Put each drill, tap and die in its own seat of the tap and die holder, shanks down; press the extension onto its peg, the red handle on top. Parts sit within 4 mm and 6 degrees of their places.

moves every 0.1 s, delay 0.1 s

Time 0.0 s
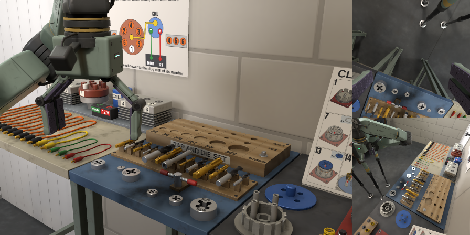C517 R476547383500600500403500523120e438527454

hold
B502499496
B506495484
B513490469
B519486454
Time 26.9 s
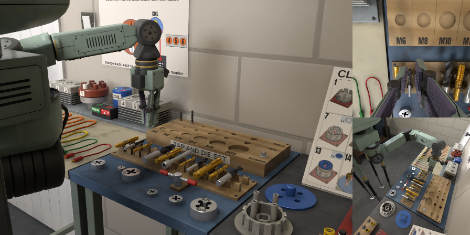C517 R485580504499600498579500439014e407533462

R491517492484500513500e524500510
R495515496485500512500e528495509
R498509498488500510500e526496508
R500504499493500506500
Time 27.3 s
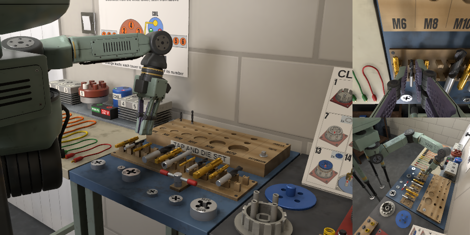C517 R482586501480594474579500439014e419532467

hold
hold
hold
R500504501
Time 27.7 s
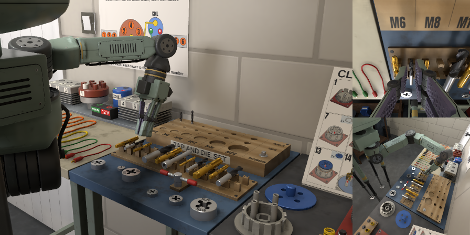C517 R482587501478593472579500439014e421532468

R500509501
R500511500
R500511499500499500500
R499509500
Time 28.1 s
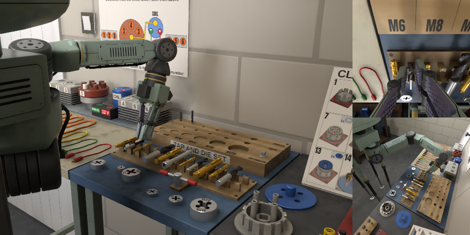C517 R482590501478593472579500439014e420534468

R499507501
hold
hold
R500500500500500500486
hold
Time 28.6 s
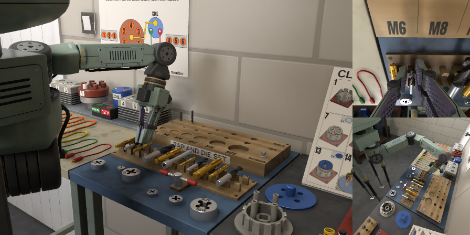C517 R482592501478593472579500439014e420535468

hold
hold
hold
hold
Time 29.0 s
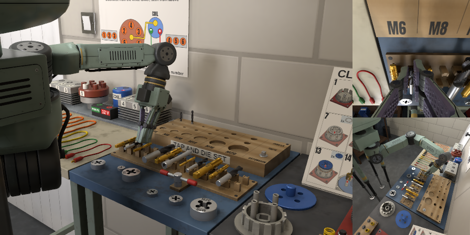C517 R482592501478593471580500439008e420535468

hold
hold
R500493499504500497500
R499485499508500494500
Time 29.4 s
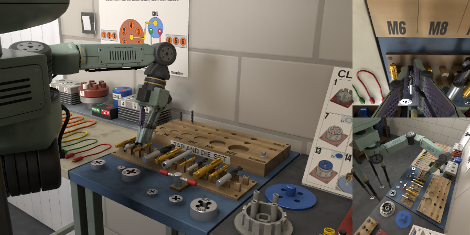C517 R482592501478593471580500439007e420535468

R499475499512500491500
R501470500514500489500
R508469504515500488500
R516471509515500488500
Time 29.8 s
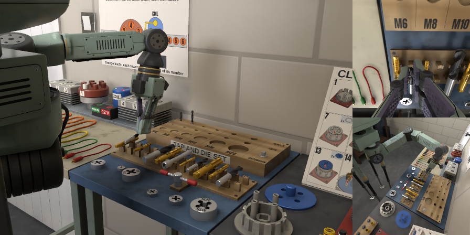C517 R482584501489599487579501439007e411529463

R524478513515500488500
R529485516515500487500
R531489516515501487500
R532490515516500487500
